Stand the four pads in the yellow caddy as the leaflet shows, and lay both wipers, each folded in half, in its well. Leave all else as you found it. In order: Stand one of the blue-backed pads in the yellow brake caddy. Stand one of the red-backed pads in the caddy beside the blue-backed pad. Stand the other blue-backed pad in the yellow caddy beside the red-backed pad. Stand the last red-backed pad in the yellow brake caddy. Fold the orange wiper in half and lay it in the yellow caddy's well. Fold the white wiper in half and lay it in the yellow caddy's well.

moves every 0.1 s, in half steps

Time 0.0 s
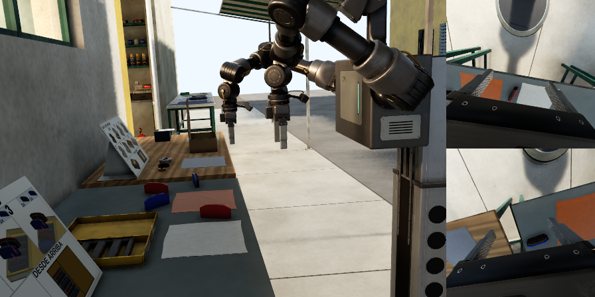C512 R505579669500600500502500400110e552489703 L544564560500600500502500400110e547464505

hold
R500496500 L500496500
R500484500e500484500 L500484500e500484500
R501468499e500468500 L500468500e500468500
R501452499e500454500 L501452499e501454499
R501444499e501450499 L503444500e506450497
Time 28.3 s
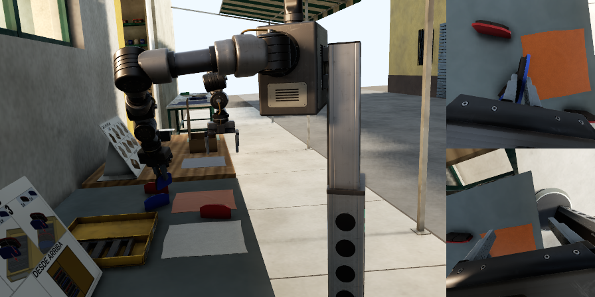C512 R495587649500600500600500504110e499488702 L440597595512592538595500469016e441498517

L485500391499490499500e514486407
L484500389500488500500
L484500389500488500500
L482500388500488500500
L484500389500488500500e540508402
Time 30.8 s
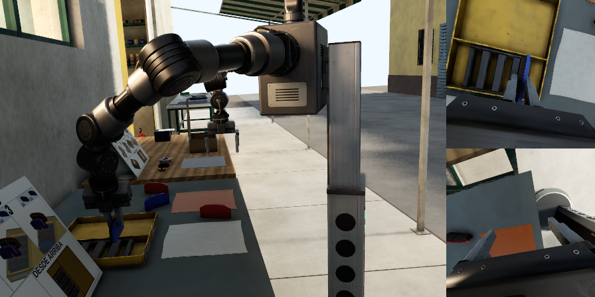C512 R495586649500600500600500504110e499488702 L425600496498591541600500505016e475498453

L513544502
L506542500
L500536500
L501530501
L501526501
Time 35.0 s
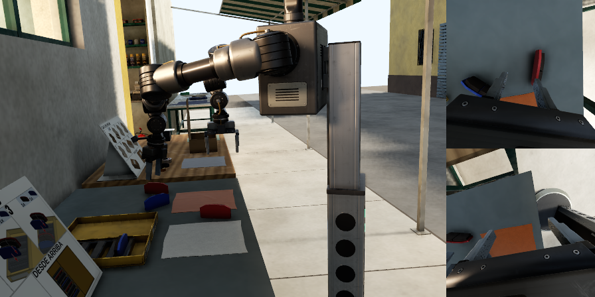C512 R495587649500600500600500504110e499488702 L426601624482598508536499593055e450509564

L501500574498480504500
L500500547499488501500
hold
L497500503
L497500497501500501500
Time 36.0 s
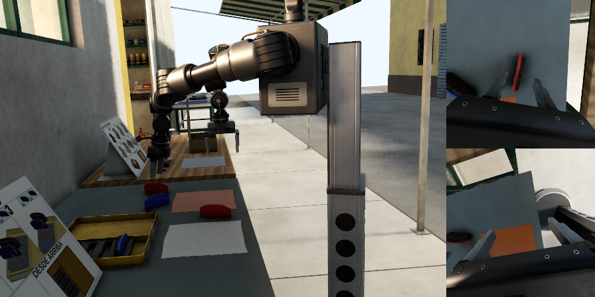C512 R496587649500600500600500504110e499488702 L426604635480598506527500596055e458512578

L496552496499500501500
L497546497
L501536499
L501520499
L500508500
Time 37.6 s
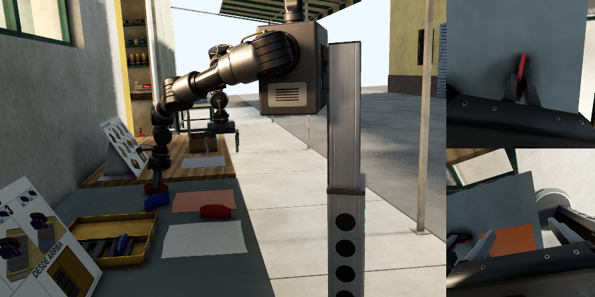C512 R495587649500600500600500504110e499488702 L426614634480598505527501596016e462519581

L496422479500504500500
L496420452500510497500
L494440421500520497500e435448402
L492468398500528497500e440462386
L494492385497530497500
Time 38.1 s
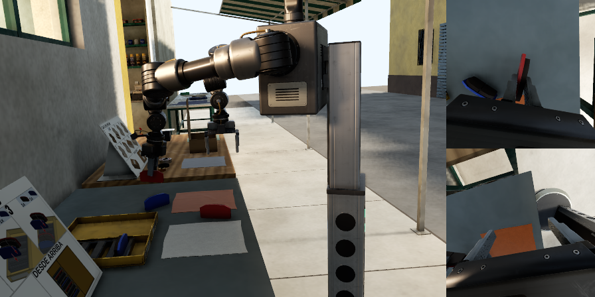C512 R495587649500600500600500504110e499488702 L425598620481598507539501592016e448506561

L491496385497530497500
L492500384497530497500
L492498384500530497500
L492498384500530497500
L492498387500528497500
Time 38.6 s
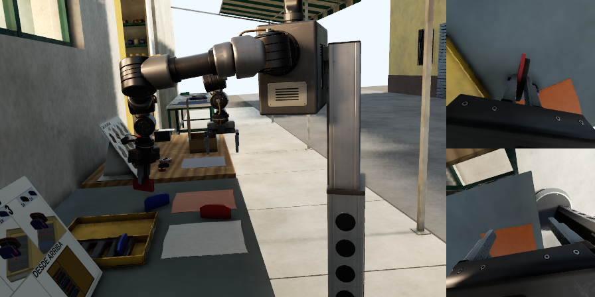C512 R495587649500600500600500504110e499488702 L422598591485598511562501579016e441503530

L492498387499528499500
L492498387499530499500
L492498389500530500500e514482399
L492498387500528500500e522482397
L492496387501528499500e527486400
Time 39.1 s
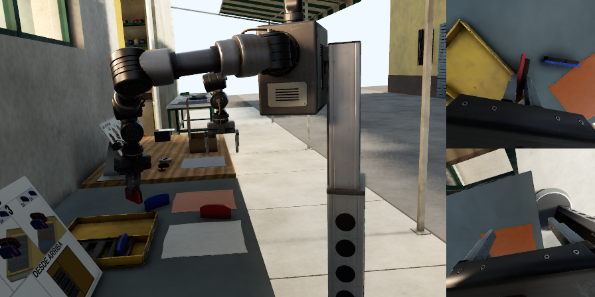C512 R495587649500600500600500504110e499488702 L420598562489599513580500560016e444499502

L492496387501528499500e531484405
L494498385500530500500
L492498387501530501500
L489496389501528501500
L492498387500528500500
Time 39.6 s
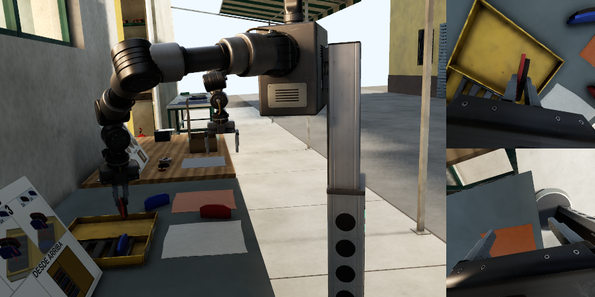C512 R495586649500600500600500504110e499488702 L418598533493598517593500538016e453496479

L492498387501530501500
L492498389503528500500
L491498391503528500500
L492498395501526501500
L494498415500522503500
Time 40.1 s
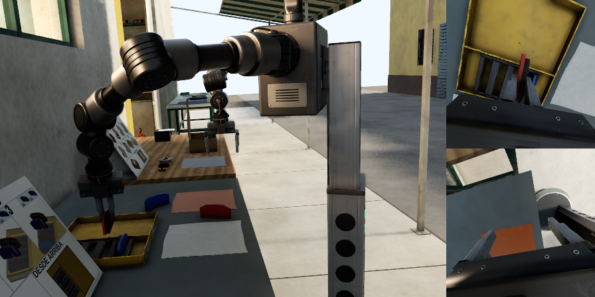C512 R495587649500600500600500504110e499488702 L416598505498598520599500514016e463495466

L496498438501516501500
L498496469500508500500
hold
hold
L501498501500502500500
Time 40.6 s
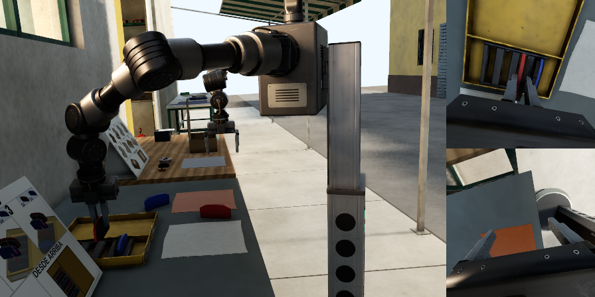C512 R495587649500600500600500504110e499488702 L415598496499598521600500506016e465495463

hold
hold
hold
L501520501
L501542501
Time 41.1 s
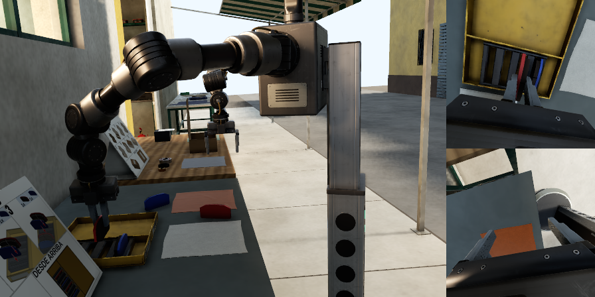C512 R495586649500600500600500504110e499488702 L415600496499598521600500506016e464496464

L501550501
L500540500
L500532500
L500524500
L503522500
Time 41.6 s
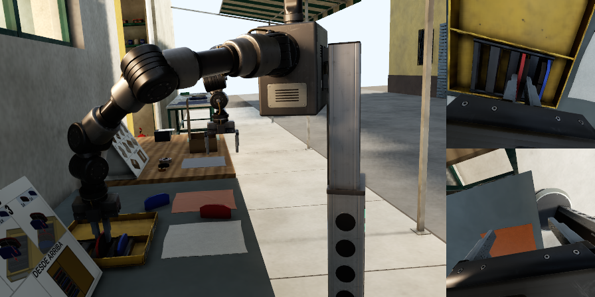C512 R495587649500600500600500504110e499488702 L415610496499598521600500506016e462502467

L501522501
L500514500
hold
hold
hold
L501502499500500500511
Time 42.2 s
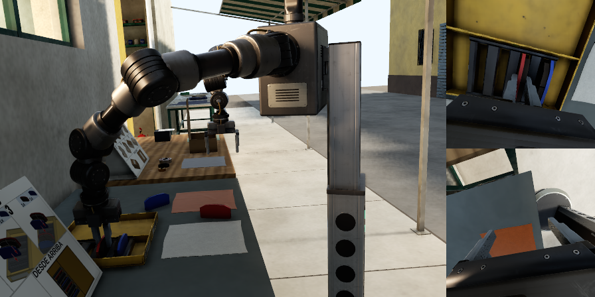C512 R495587649500600500600500504110e499488702 L415613496499598521600500506016e461504468

hold
hold
hold
L500486503
L500462503
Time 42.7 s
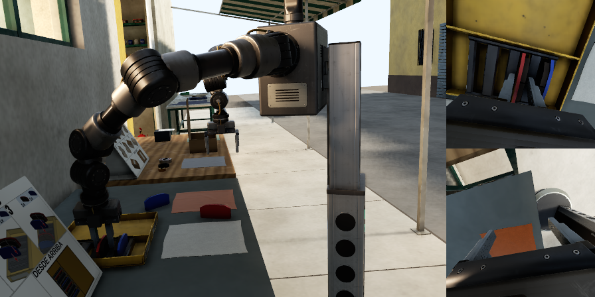C512 R495587649500600500600500504110e499488702 L415613496499598521600500505027e462503468

L501438510500502500528
L505422526499506501500
L511434553497512503500
L516466581494520503500
L520492602494526503500
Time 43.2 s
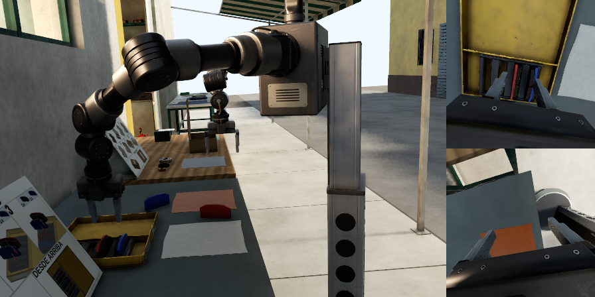C512 R496586649500600500600500504110e499488702 L417598506498598519600502498055e462495466

L519502611493528504500
L521504607493528504500
L522504605493528504500
L522504605494526503500
L522504608494526503500e455500586
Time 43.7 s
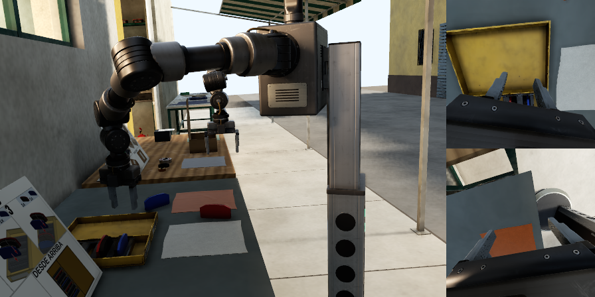C512 R495586649500600500600500504110e499488702 L422599533499599513596505473055e452496482

L521504610493526501500e459498594
L519504605493526501500e463498598
L521504607494528503500
L521502607494528503500
L522504608493528501500
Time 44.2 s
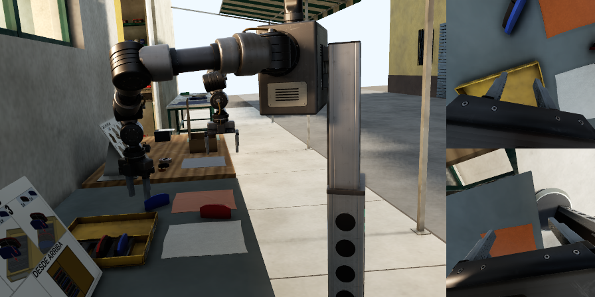C512 R495587649500600500600500504110e499488702 L427601561500600507587504450055e442496508

L521504607493526501500
L521504607493526501500
L521502601493526501500
L518502590496522501500
L515502568497518500500
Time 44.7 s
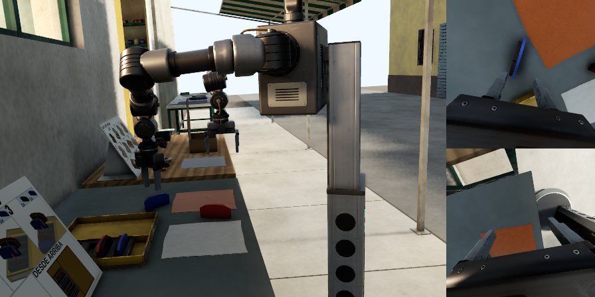C512 R495587649500600500600500504110e499488702 L433601587500600501573501432055e441498536

L509502541497510500500
L504500519
L501500504500502500500
hold
hold
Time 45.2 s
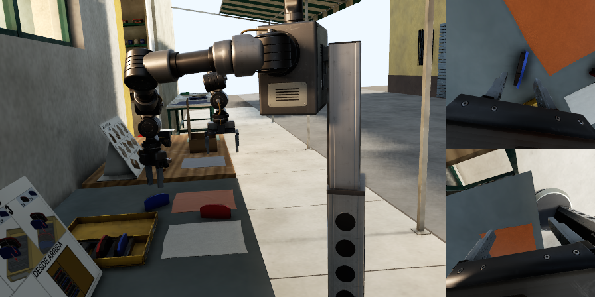C512 R495587649500600500600500504110e499488702 L434602593500600500570500428055e442498543

L499516499
L499534499500502500500
L499548499500504500500
L497552500
L497548500
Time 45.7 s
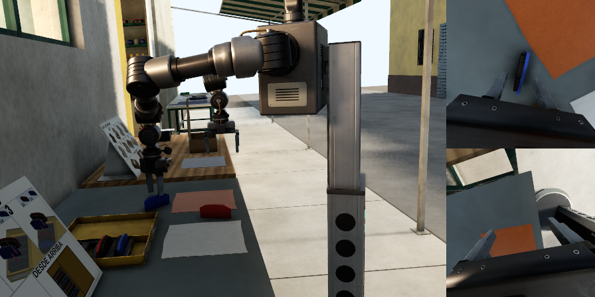C512 R495587649500600500600500504110e499488702 L433610593500600500568500427055e443504544

L497538500
L499520499
hold
L500500500
L500500500500502500460
L500500500500502500460
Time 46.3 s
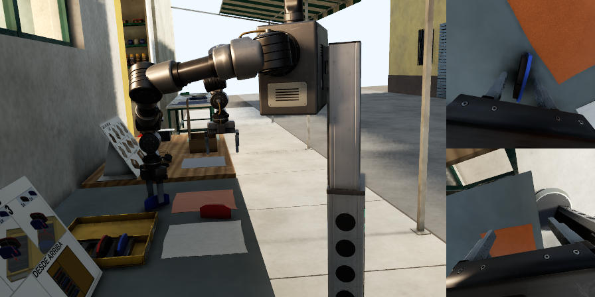C512 R495587649500600500600500504110e499488702 L433615593500600500568500427055e444508545

L500500500500500500460
L500500500500500500460
L500500500500500500467
hold
hold
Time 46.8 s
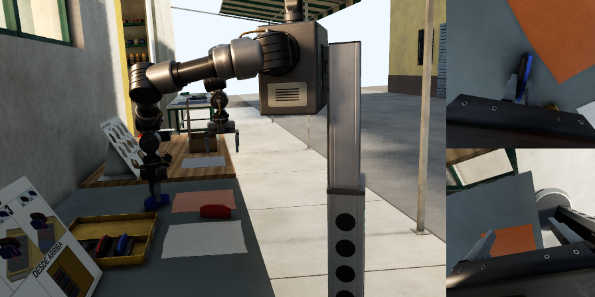C512 R495587649500600500600500504110e499488702 L433616593500600500568500427016e444508545

hold
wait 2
L500474500
L500448497
L493424481501496501500
L489418456500490500500
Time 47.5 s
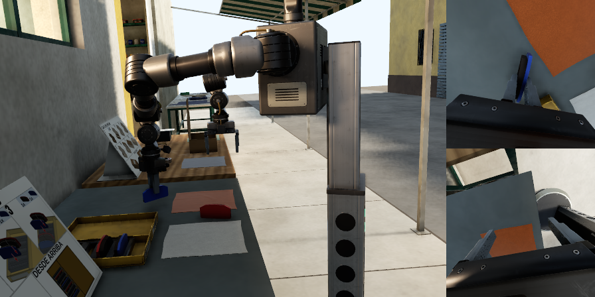C512 R495587649500600500600500504110e499488702 L432605590499600500569501428016e442502542

L478436427500482500500
L473468404500474500500
Re500498500 L469492394501472499500e497486407
L468498393500472497500
L468498393499472499500
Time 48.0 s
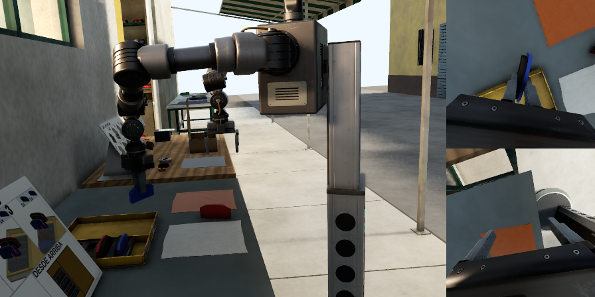C512 R495587649500600500600500504110e499488702 L425599566501600501584500445016e441495520

L469498394499472501500
L469496394499472501500
L469496392500472500500
L469498394500474500500
L468498393500474500500
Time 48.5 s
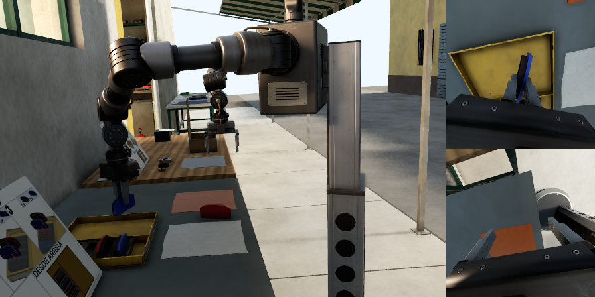C512 R495587649500600500600500504110e499488702 L417599538500600500594500467016e445494498

L469498394500472500500
L469496394499472501500
L471498396499472501500
L469498394499472501500
L469498397500474500500
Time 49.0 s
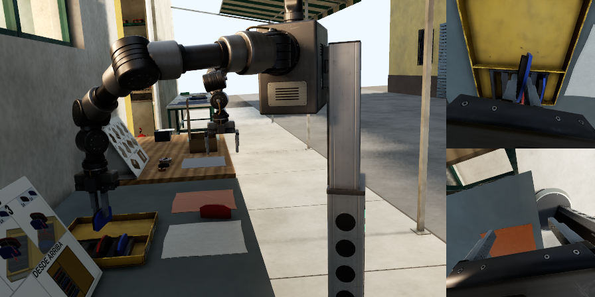C512 R495587649500600500600500504110e499488702 L409599511500600500600500492016e451495484

L472496403500476500500
L477496420500480500500
L485498443499484501500
L491498470
hold
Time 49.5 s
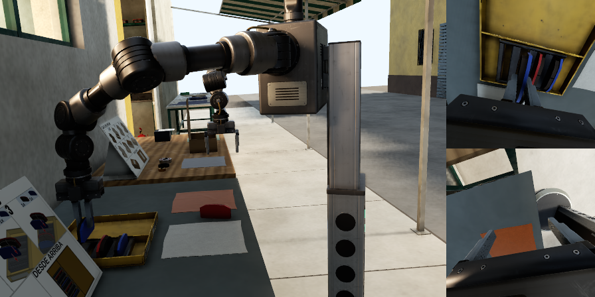C512 R495586649500600500600500504110e499488702 L404599495500600500600500505016e454496479

L500496500500500500500
hold
hold
L500520500
L500542500
L501548501500498500500
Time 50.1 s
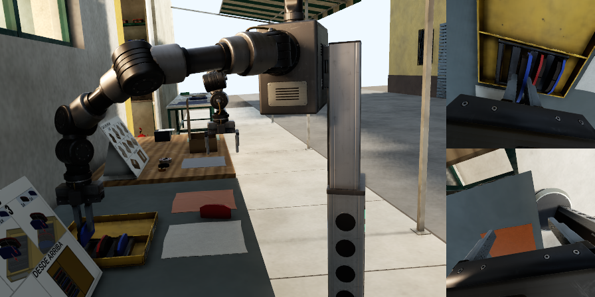C512 R495586649500600500600500504110e499488702 L404603495500600500600500505016e453499480

L500540500
L500532500
L501526501
L501522501
L500524500
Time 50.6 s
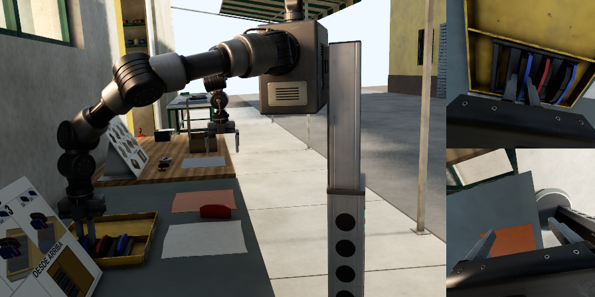C512 R496586649500600500600500504110e499488702 L404612495500600500600500506016e452505483

L500514500
hold
hold
L500500500500500500511
hold
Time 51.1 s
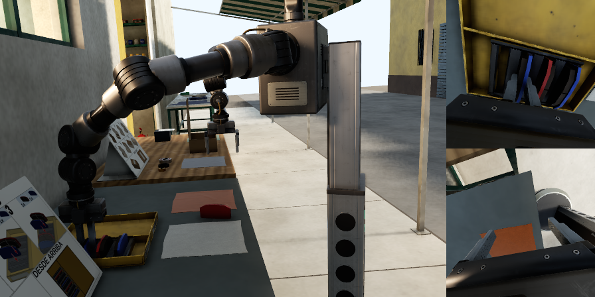C512 R495586649500600500600500504110e499488702 L404614495500600500600500506016e452506484

hold
hold
hold
hold
hold
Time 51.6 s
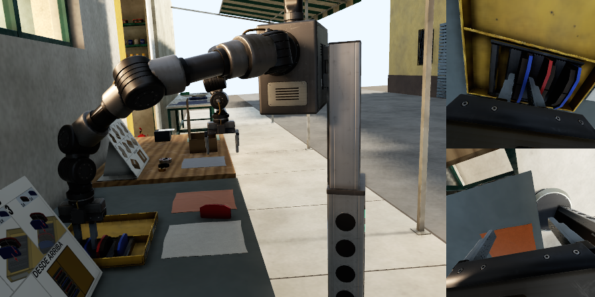C512 R495587649500600500600500504110e499488702 L404614495500600500600500506027e452506484

hold
L500496500
L500472500
L504446502500498500528
L517428512500494500500
L535426525500486500500
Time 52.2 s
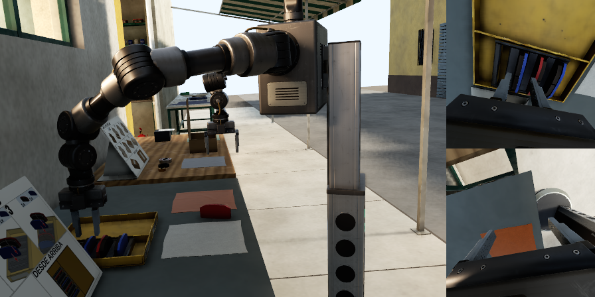C512 R495587649500600500600500504110e499488702 L406603497500600500600500509045e453500479

L559452546500476500500
L580482559500466497500
L591500568500460497500
L593504569500458500500
L594504571500458500500e501506499
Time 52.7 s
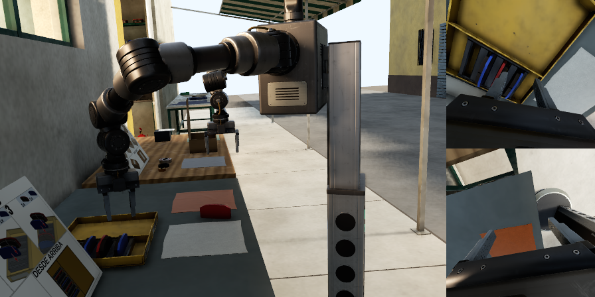C512 R495587649500600500600500504110e499488702 L427600512499600500592501540055e458497472

L594504571501458499500e494504508
L593502572501460499500
L593504569501460499500
L594502571501458499500
L596504569500458497500
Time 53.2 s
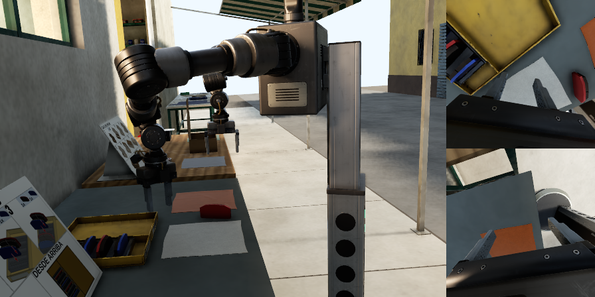C512 R495586649500600500600500504110e499488702 L451600530499600500572500570055e455500476

L594502571499458499500
L593504569500460500500
L591504571500460500500e460524595
L593504569501458499500e463522615
L590502569500458500500e464526628
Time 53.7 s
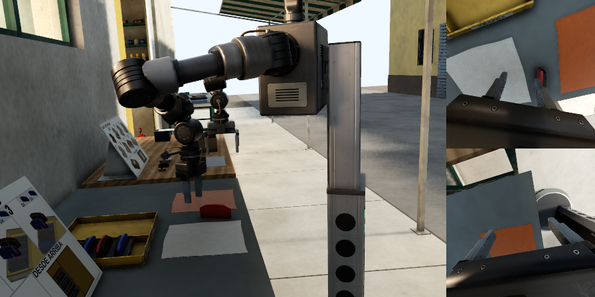C512 R495587649500600500600500504110e499488702 L474601548499600500542500591055e446507498

L586502565500462500500e473522641
L573502555501468499500e483506634
L554502540499476499500e490500609
L529500519499486499500e497498561
L511500506e499502520
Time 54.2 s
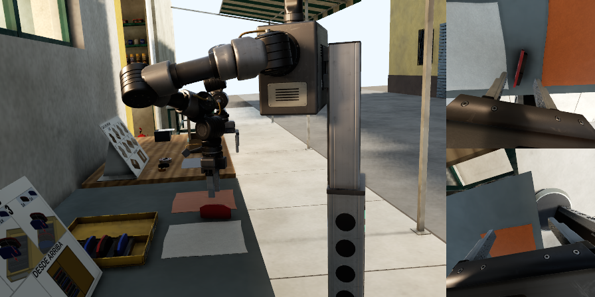C512 R496587649500600500600500504110e499488702 L488601559499600500522500598055e442509527

hold
hold
hold
L500516500
L500536500
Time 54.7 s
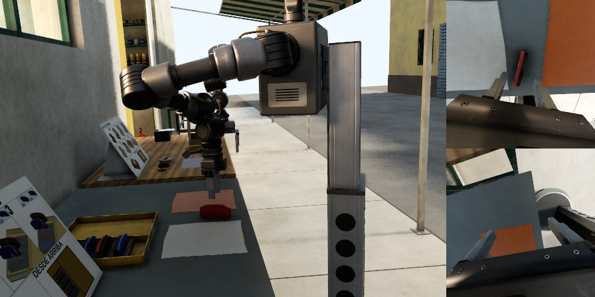C512 R496587649500600500600500504110e499488702 L488604559500600500522500598055e442510526

L500550497500502500500
L500552497
L501546499
L500536500
L500522500
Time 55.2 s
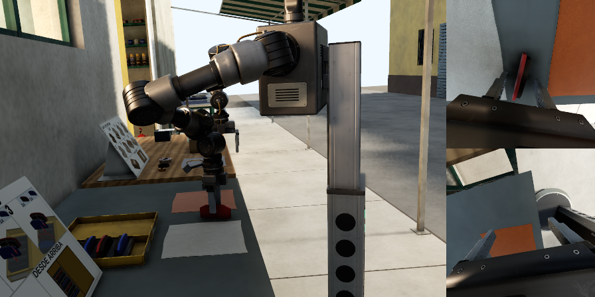C512 R495586649500600500600500504110e499488702 L488615558500600500523500597055e445521522

L500508500
hold
L500498500500500500460
L500498500500500500460
L500500500500500500460
L500500500500500500460
